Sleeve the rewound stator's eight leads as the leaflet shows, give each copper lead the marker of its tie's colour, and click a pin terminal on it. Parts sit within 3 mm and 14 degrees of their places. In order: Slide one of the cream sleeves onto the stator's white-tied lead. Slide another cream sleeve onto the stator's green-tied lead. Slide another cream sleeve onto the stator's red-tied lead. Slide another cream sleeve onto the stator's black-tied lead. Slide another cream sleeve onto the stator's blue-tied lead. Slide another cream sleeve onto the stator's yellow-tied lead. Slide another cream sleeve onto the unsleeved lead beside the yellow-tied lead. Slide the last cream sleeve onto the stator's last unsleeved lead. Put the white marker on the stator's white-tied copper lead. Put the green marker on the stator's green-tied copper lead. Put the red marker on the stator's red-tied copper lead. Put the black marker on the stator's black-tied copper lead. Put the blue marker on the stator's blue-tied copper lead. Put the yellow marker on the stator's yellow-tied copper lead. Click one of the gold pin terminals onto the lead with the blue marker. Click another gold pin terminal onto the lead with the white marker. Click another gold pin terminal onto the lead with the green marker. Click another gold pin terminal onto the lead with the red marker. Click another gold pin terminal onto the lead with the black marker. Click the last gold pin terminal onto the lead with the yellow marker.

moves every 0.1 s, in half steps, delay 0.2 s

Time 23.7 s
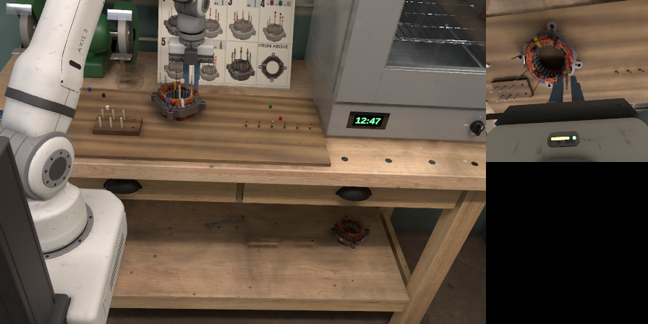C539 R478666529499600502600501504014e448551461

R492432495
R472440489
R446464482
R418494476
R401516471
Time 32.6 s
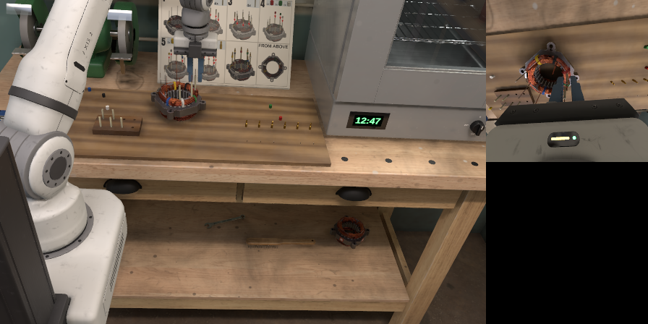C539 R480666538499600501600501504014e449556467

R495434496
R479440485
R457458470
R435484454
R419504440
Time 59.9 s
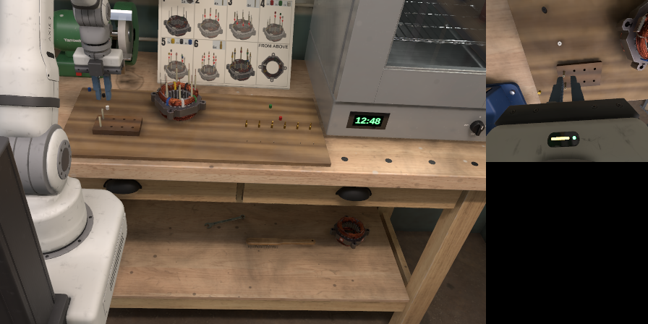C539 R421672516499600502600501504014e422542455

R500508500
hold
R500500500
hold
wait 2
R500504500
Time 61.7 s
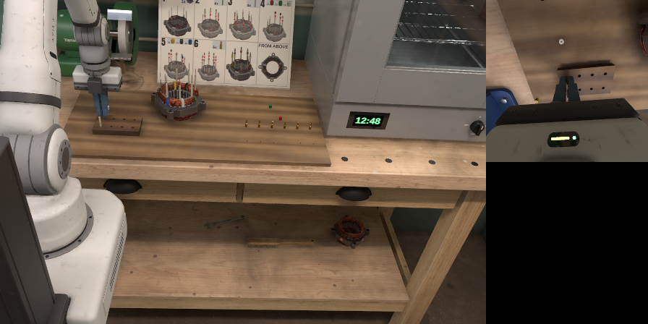C539 R420683516499600502600501504004e421547462

R500486500
R501470502
R510446505
R521428515
R540422529
R557426542
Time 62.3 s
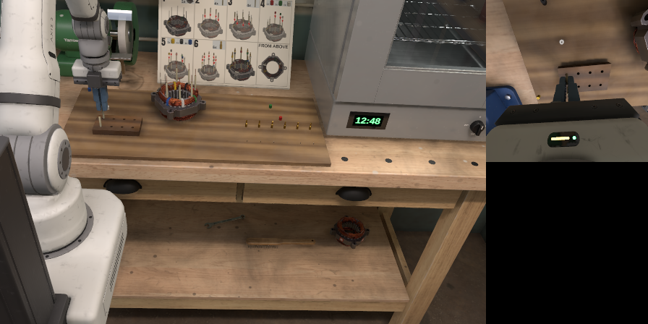C539 R422675516499600502600501504004e422543456

R570434550
R575438554
R578444555
R579450557
R580456558
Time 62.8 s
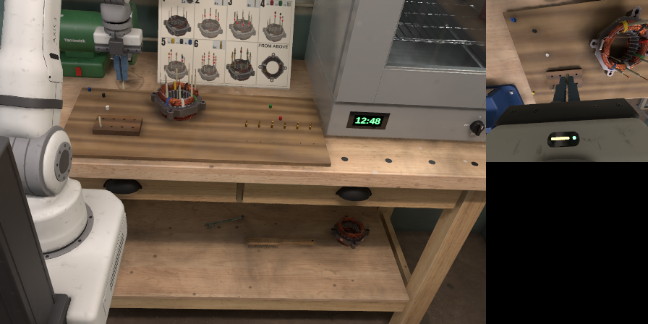C539 R435659526498600502600502504004e427542454

R578460555
R565470546
R549482535
R527496521
R514506510
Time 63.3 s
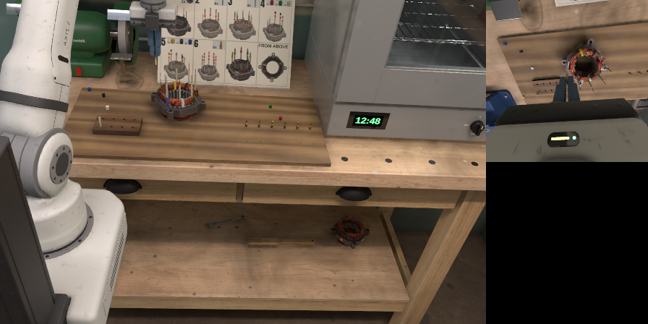C539 R456648541498600502600502504004e436547460

R504510502
hold
R499502498
hold
hold
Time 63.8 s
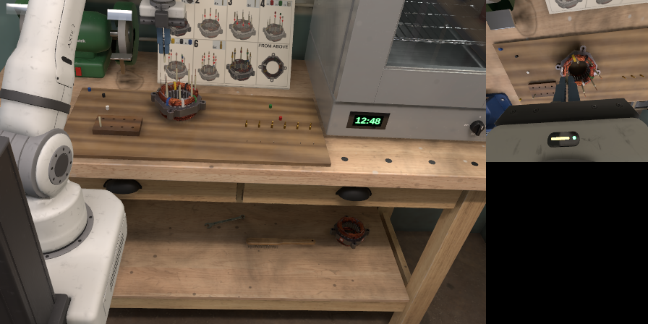C539 R459649543499600502600501504004e437548462

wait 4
R500502500
R500510500
R500516500
R500516500
R501512497
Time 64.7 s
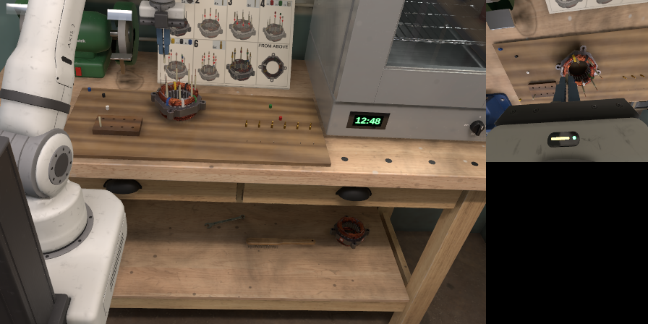C539 R459650543499600502600501504004e437549462

R501508497
R500506500
R500504500
R500502500
hold
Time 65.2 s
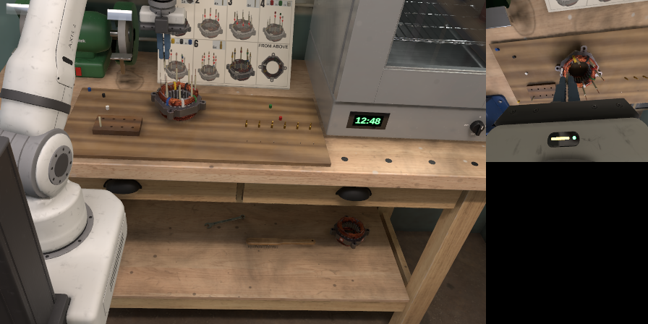C539 R459652542499600502600501504004e438549463

hold
hold
R500506500
R500518500
R500538500
R500556500
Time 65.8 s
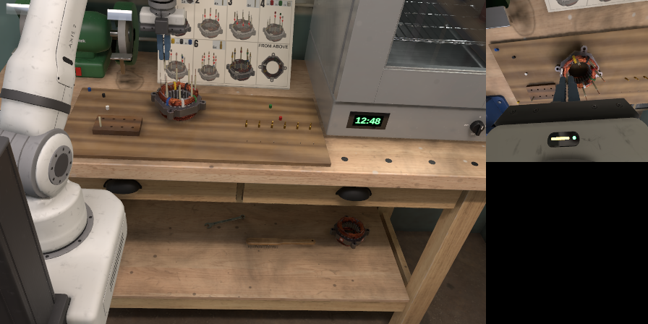C539 R459654543499600502600501504004e438549463

R500558500
R500544500500500500515
R500524500500500500510
hold
hold
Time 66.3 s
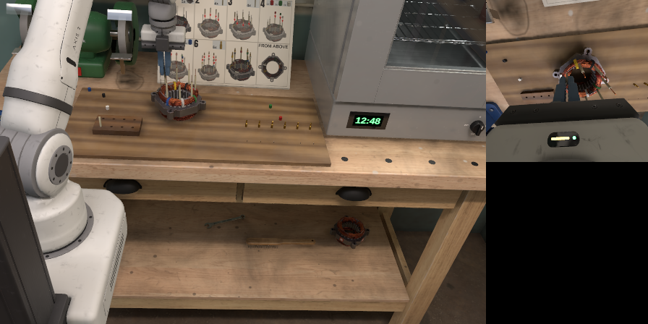C539 R459665543499600502600501504004e439553468

hold
R499500498
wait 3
R500492500
R500480500
R500466500
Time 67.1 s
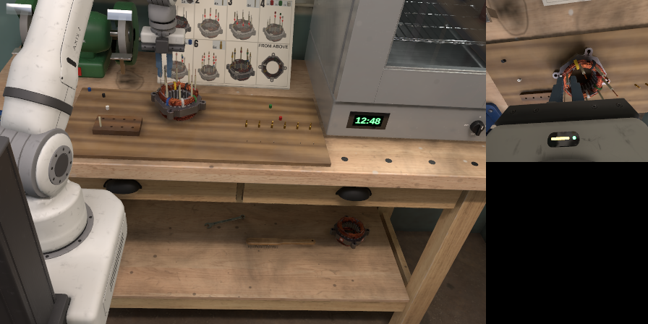C539 R459666542499600502600501504014e439554468

R499452498
R490452488
R473464472
R451484453
R435498439
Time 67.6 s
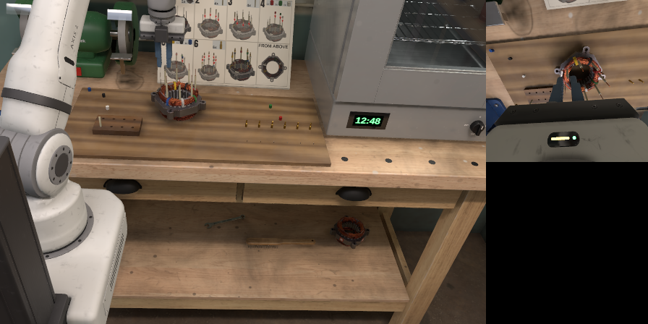C539 R457657541499600502600501504014e437549462

R427512430
R425520427
R426528429
R429532429
R430538431
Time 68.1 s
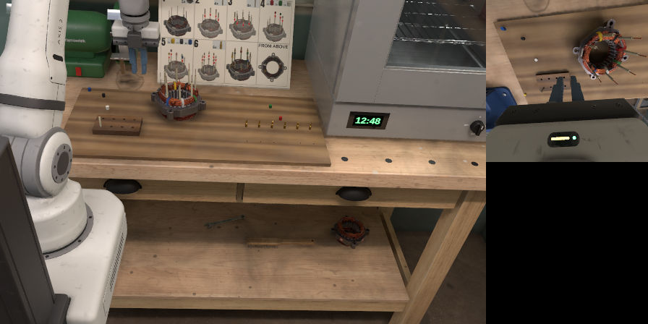C539 R442658527499600502600501504014e430542454

R431544432
R439548442
R452550455
R471544473
R487534487
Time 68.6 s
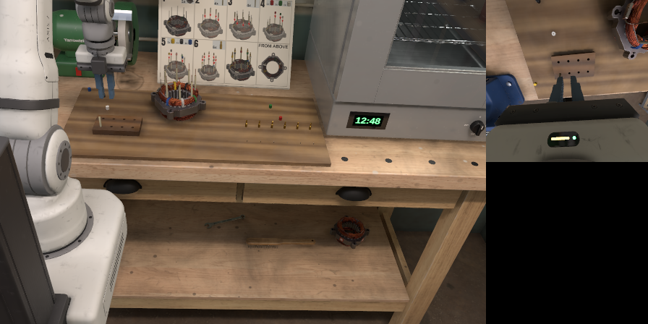C539 R423669509499600502600501504014e422539449

R498522497
R500510500
R500504500
hold
hold
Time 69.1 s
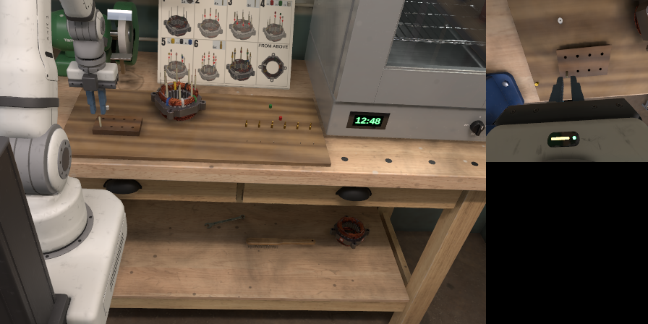C539 R421676507499600502600501504014e421541452

hold
R500504500
R500510500
R500520500
R500526500
R500528500
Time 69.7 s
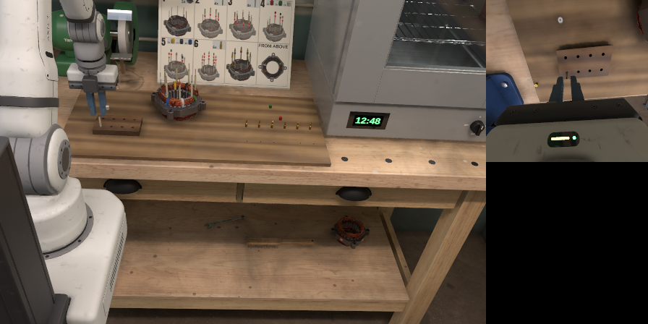C539 R421677507499600502600501504014e421541453

R501524497500500500486
R500514500
hold
R500500500
hold
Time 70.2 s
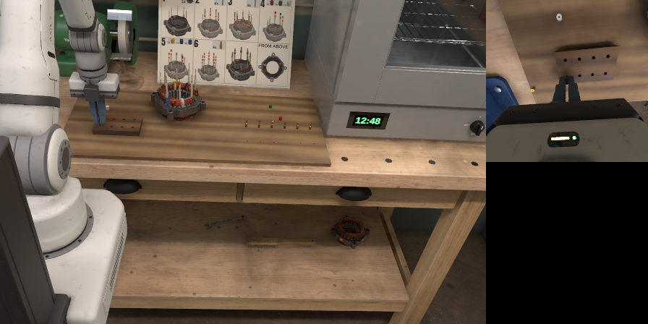C539 R421683507499600502600501504005e421544457

hold
R500498500
R500488500
R501472502
R507446503
R516424511
R532414525
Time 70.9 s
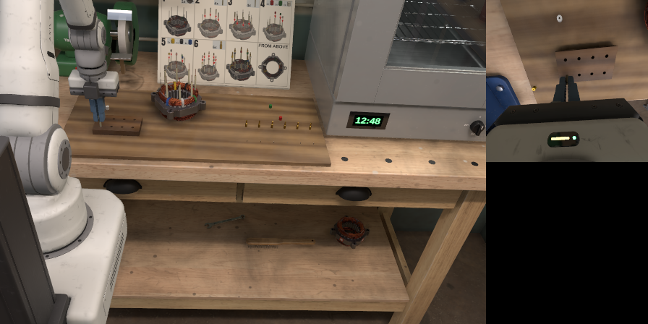C539 R421680507499600502600501504004e421543456

R548416538
R562426548
R569436553
R574444557
R578450559
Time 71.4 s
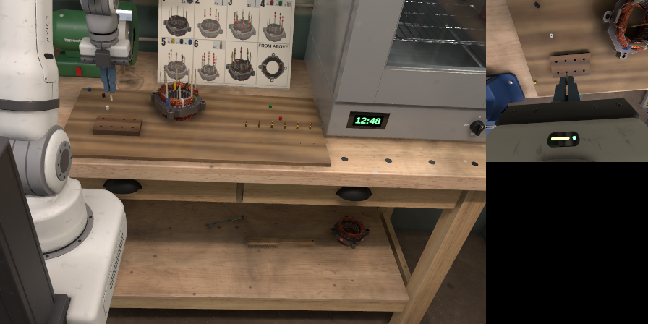C539 R430661514498600502600501504004e425537446

R579456561
R577464558
R565476551
R552488541
R529502524
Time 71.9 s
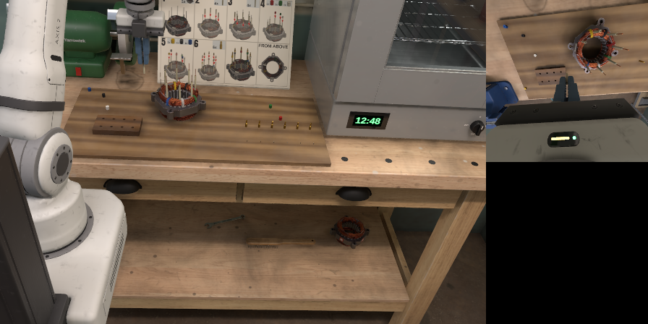C539 R449648528498600501600502504004e432540450

R514512510
R504512502
R500506500
R499502498
hold
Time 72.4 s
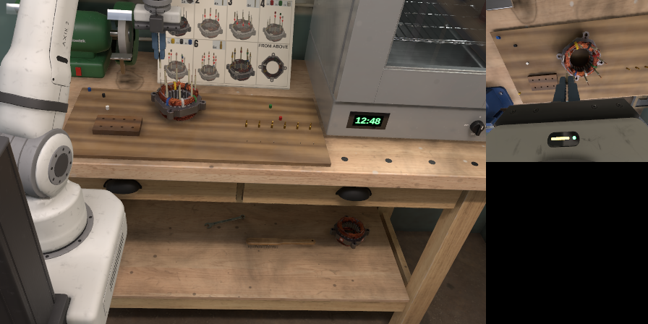C539 R457649534499600502600501504004e436544455

hold
hold
R500500500
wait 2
R500502500
R500510500
R500516500
R500516500
R500512500
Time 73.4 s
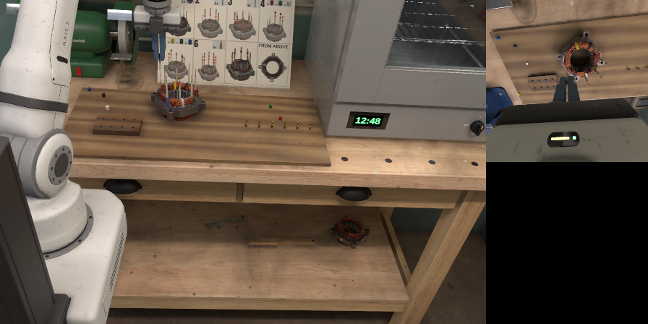C539 R457649534499600502600501504004e436544456

R501508497
R502508499
R501506502
R500500500
hold
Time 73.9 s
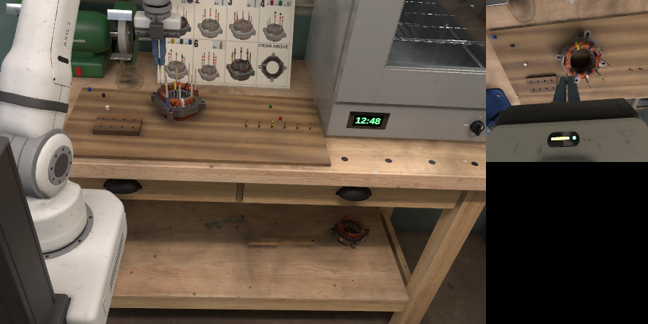C539 R457653534499600502600501504004e436545457

hold
hold
R500506500
R500518500
R500538500
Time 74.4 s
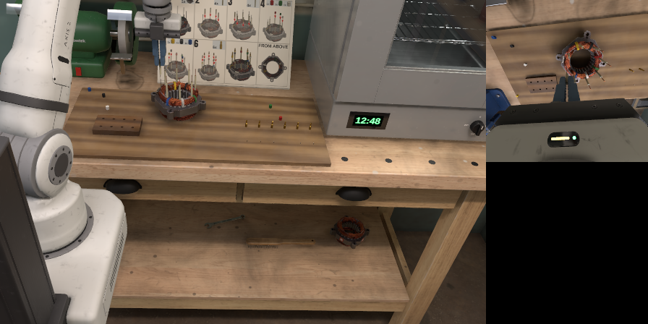C539 R457653534499600502600501504004e436545457

R500556500
R500558500
R500544500500500500515
R500526500500500500510
hold
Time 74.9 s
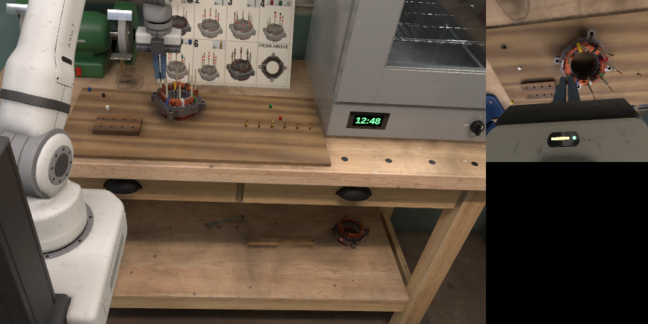C539 R457664534499600501600501504004e437548461

hold
hold
hold
hold
hold
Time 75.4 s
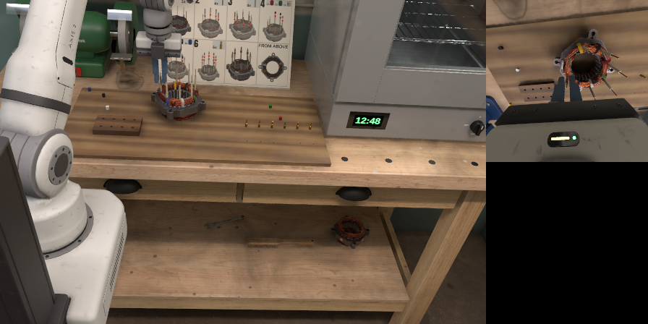C539 R457666534499600502600501504013e438549463

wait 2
R500496500
R500486500
R500474500500500500504
R499458498
R493450500
R476464499
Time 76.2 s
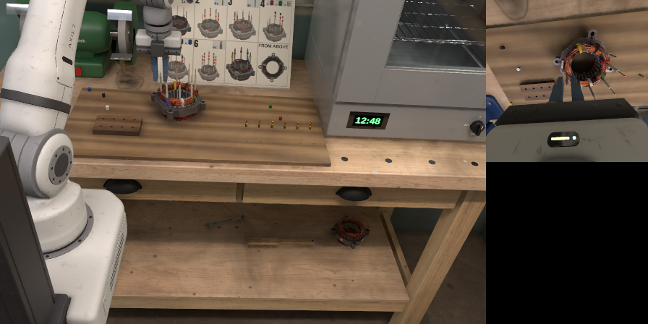C539 R457663534499600501600501504018e437548461

R454492498
R430522497
R415540497
R410554496
R411560498
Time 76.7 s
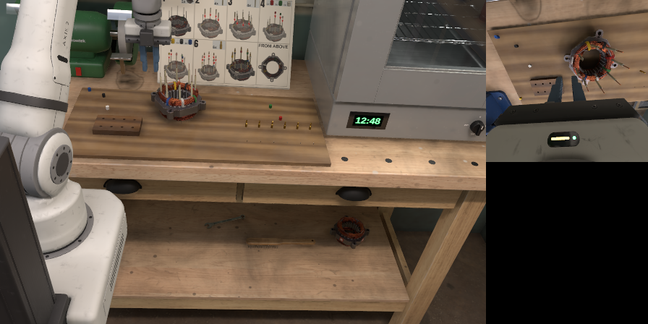C539 R446660534499600501600501504018e431546460

R415566497
R420568497
R432566498
R448558497
R471544499
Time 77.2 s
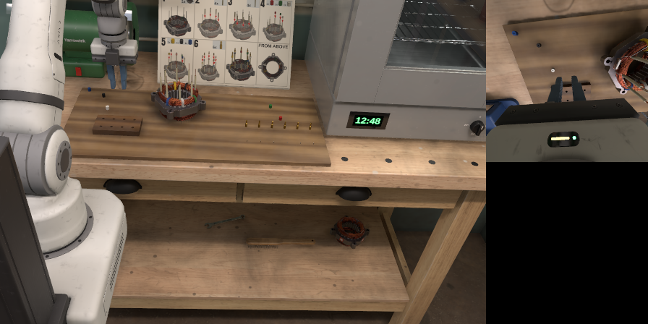C539 R426674533499600501600501504018e424550466

R488528500
R500516500
R500508500
hold
hold
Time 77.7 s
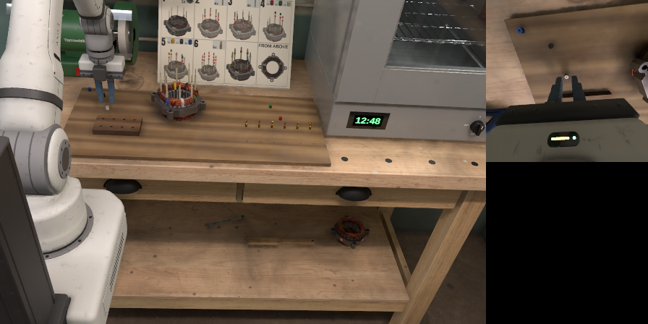C539 R419684533499600501600501504018e420555471

hold
R502500499
R500508500
R499518498
R497522499
R499520498500500500482
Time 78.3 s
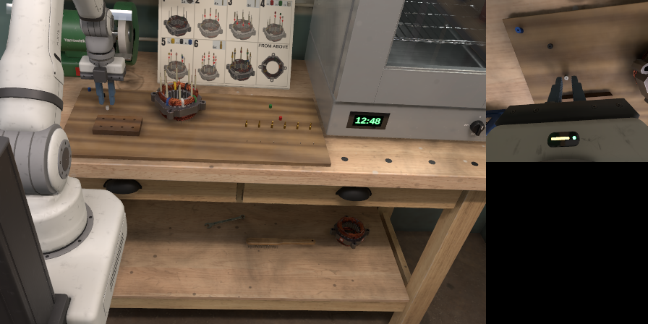C539 R419686533499600501600501504018e420556473

R499512498
hold
hold
hold
hold
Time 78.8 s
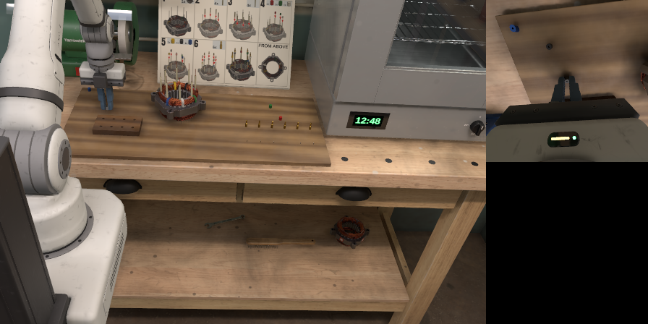C539 R419689533499600502600501504009e420558474

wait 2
R500496500
R500484500
R506468498
R521442496
R539424494
R558416491
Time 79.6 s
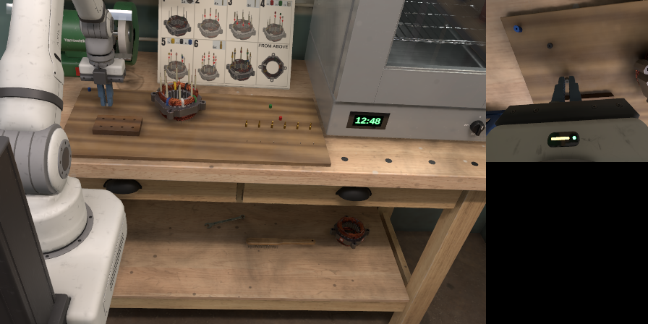C539 R420683532499600502600501504008e421554470

R573418489500500500500
R587424487
R593430486
R595436485
R597440485
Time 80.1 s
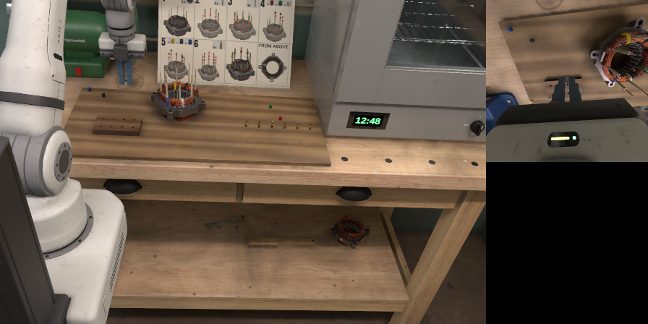C539 R437665530498600502600502504008e428546460

R602446485
R602454485
R593468486
R576480489
R548500493
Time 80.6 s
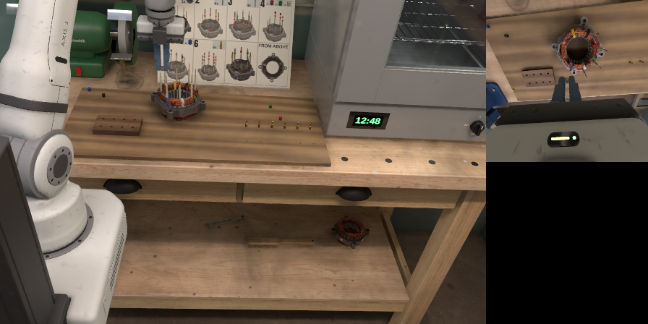C539 R462651526498600502600502504008e437542452

R522512498
R504514500
R500508500
R499504498
hold
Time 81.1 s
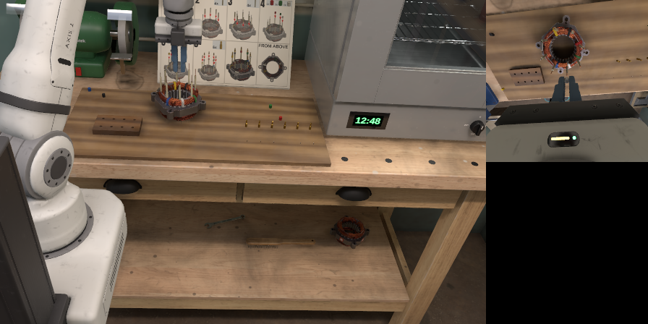C539 R471652525499600502600501504008e441542451

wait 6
R502504499
R502510499
R502512499
R500512500
R500510500
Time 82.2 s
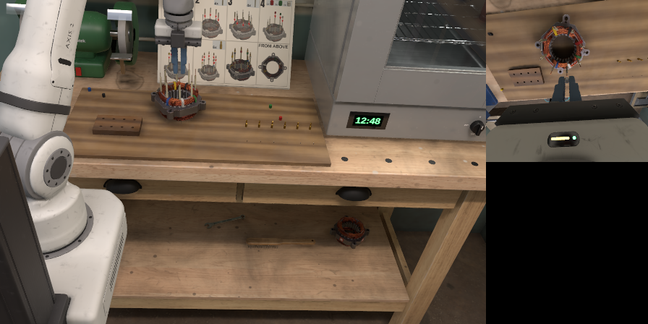C539 R471653524499600502600501504008e442543452

R500510500
R500510500
R500510500
R500510500
R500510500
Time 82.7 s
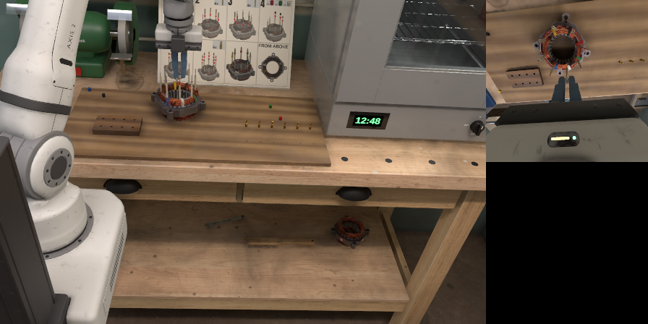C539 R471656524499600502600501504008e442544453

R500512500
R500512500
R502512499
R502510499
R500510500
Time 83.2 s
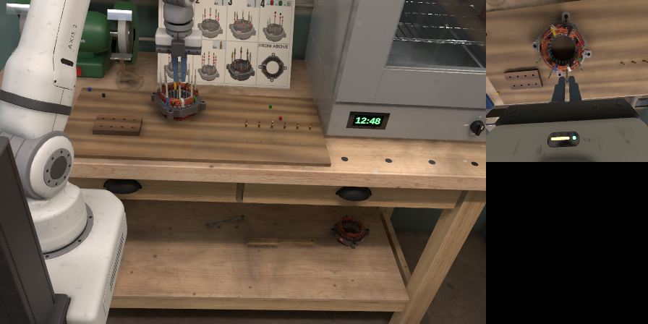C539 R471659524499600502600501504008e443545455

R500508500500500500514
R500504500500500500510
hold
hold
R500500500
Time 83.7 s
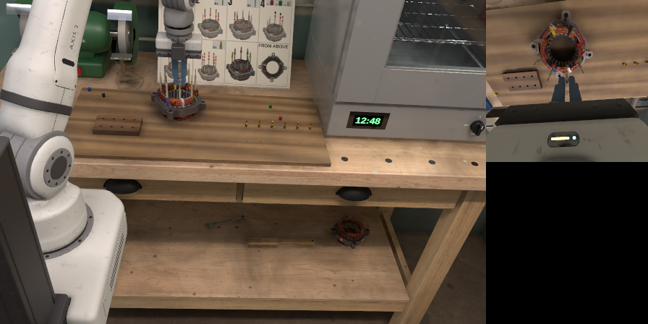C539 R471661524499600502600501504008e443545455

hold
hold
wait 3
R500496500
R500486500
R502470499
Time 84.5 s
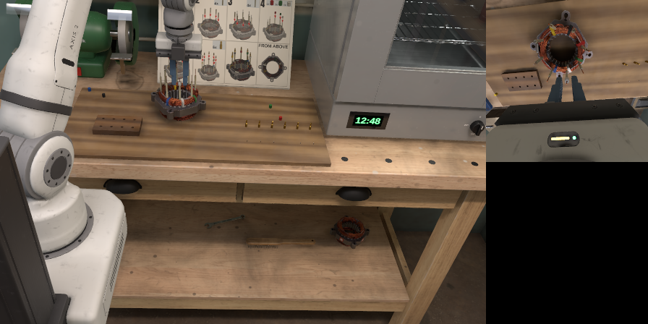C539 R471661524499600502600501504018e443545455

R508450502
R521438508
R550450518
R575472528
R594502535
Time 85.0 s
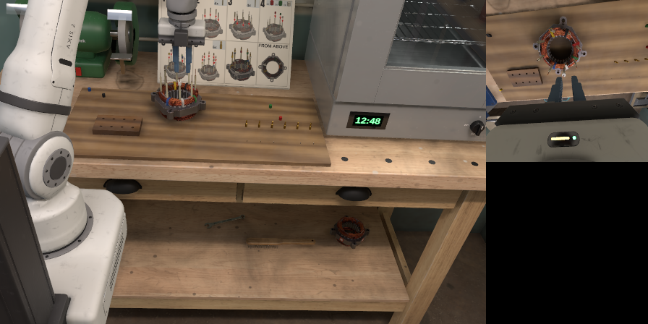C539 R474651525499600502600501504018e442543452

R600522538
R600536538
R597542538
R596550536
R595554537
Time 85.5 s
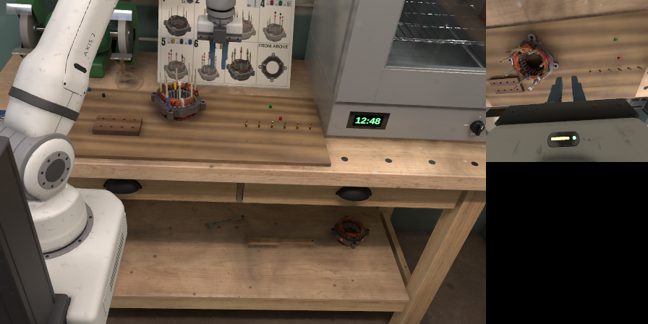C539 R500655535498600501600502504018e457556463

R594558535
R591560535
R588564534
R583568533
R569570527
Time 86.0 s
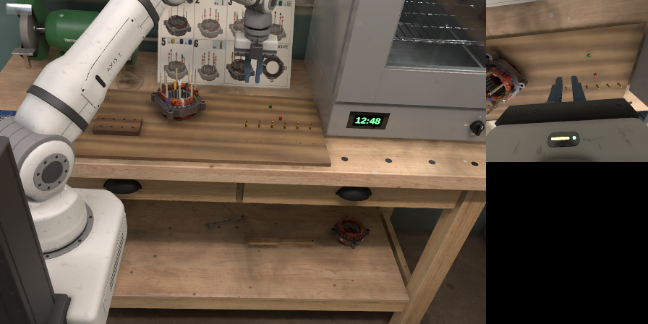C539 R521667543498600501600502504018e470573471

R554564522
R532550513
R513534506
R503518501
R500508500
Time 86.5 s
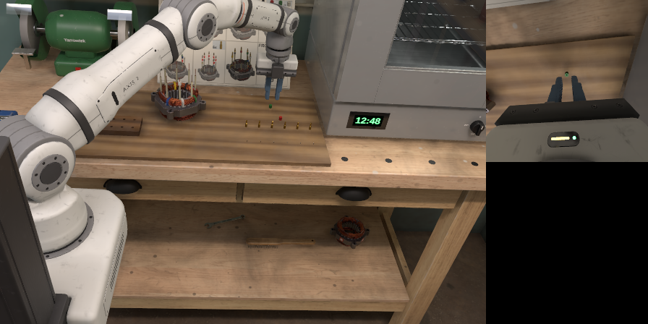C539 R535683548498600501600502504018e480596478

hold
hold
hold
R499502498
R497508499
R497516499
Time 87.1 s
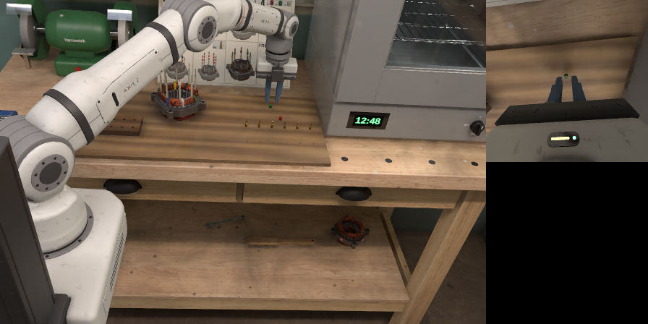C539 R535685548499600502600501504018e481598478

R497522499
R497522499500500500482
hold
R500504500
hold
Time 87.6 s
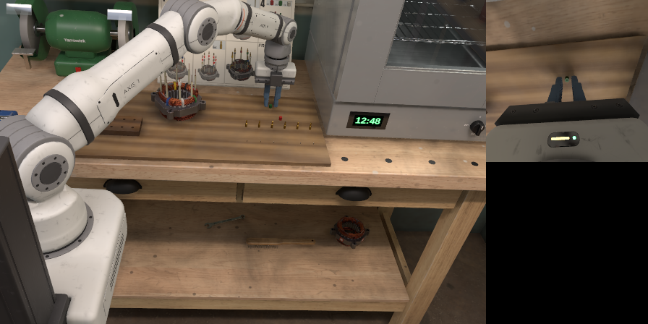C539 R535689548499600502600501504015e481599478

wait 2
R500498500
R497488499
R491474496
R473454491
R452442483
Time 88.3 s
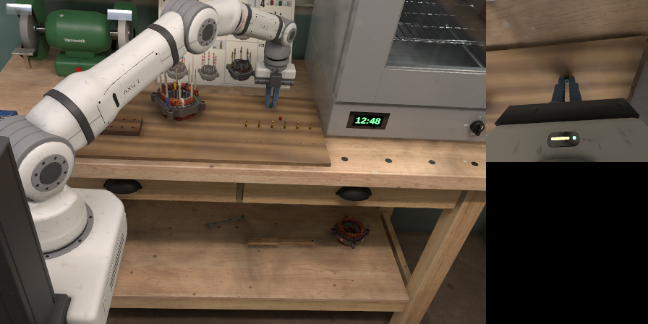C539 R535689548499600502600501504008e481599478

R433434476
R421436472
R417438470
R412442470
R411444469
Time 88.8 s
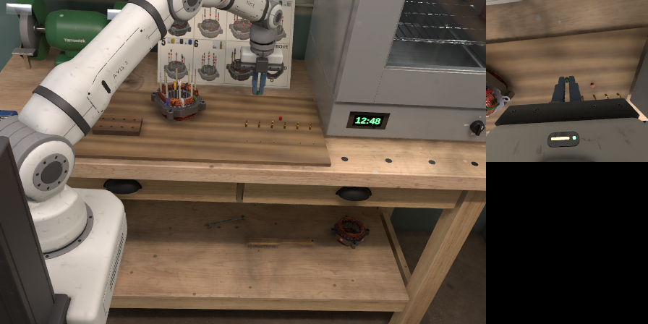C539 R520673543499600502600501504008e469574472

R411444469
R411446469
R409448468
R410452470
R415454471
